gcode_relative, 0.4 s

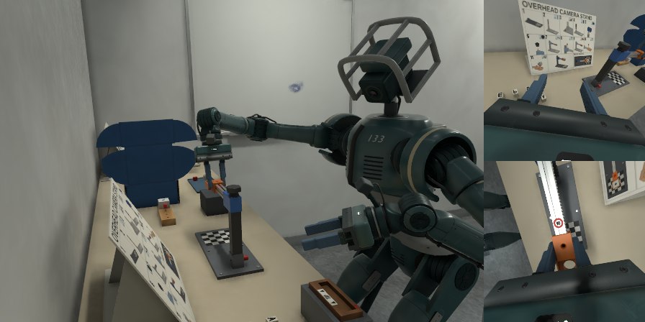R 514 -190 192, 0 29 -96, 100 -3 -1, 31. L 442 286 194, 81 -50 -30, -53 -85 0, 65. Base. Camera 802 963 526, -30 -93 -22, -95 31 -3

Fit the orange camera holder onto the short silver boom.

T1 G91 G1 X0.2 Y7.3 Z-0.1 A0.0 B0.0 C0.0 S19.9
